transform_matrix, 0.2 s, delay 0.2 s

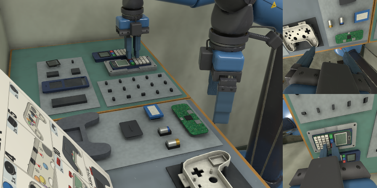R 372 -312 38, 0 0 -100, 93 -37 0, 16. L 494 116 110, 0 0 -100, -71 -71 0, 94. Camera 959 420 448, -56 -65 -51, -76 65 1
right matrix: 0.371 0.929 0.001 0.372 0.929 -0.371 0.000 -0.312 0.001 0.001 -1.000 0.038; gripper: 0.016
left matrix: 0.708 -0.707 -0.004 0.494 -0.707 -0.708 0.001 0.116 -0.003 0.002 -1.000 0.110; gripper: 0.094

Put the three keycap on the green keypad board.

right matrix: 0.371 0.929 -0.001 0.377 0.929 -0.371 0.001 -0.321 0.000 -0.001 -1.000 0.036
